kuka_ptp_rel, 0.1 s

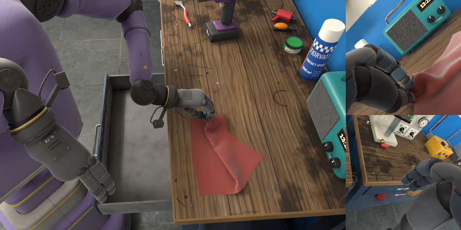R joints 103 -1 -87 105 -117 100 -77, 406 80 1109, 0 0 -100, 100 0 0, 83, tips 17 -11 104, 26 92 107, 7 92 107. L joints -7 58 -24 123 -25 -84 98, 402 460 887, 36 37 -86, -58 -63 -51, 0, tips 16 -33 106, 26 -43 106, 7 -43 107. Torso joints 381. Camera 667 19 1585, -39 44 -81, 75 66 -1

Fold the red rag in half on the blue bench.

L: GRIP(16.1)
L: SET_thumb({thumb_x -1.0, thumb_y 16.1, thumb_z 3.0})
L: SET_index({index_x 0.0, index_y -12.2, index_z 3.0})
L: SET_middle({middle_x 0.0, middle_y -10.2, middle_z 2.0})
